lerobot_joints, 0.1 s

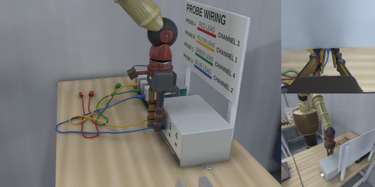R joints 17 60 25 52 0 44 -4, 723 -210 68, -4 0 -100, -22 -98 0, 17. Torso joints 411. Camera 324 -892 515, 41 82 -40, 89 -45 0
{"j1.pos": 16.8, "j2.pos": 60.4, "j3.pos": 25.2, "j4.pos": 52.4, "j5.pos": -0.5, "j6.pos": 43.9, "j7.pos": -3.9, "grip.pos": 13, "t1.pos": 410.7}

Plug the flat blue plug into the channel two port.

{"j1.pos": 16.8, "j2.pos": 59.7, "j3.pos": 25.6, "j4.pos": 53.1, "j5.pos": -0.4, "j6.pos": 43.2, "j7.pos": -3.8, "grip.pos": 0, "t1.pos": 410.7}
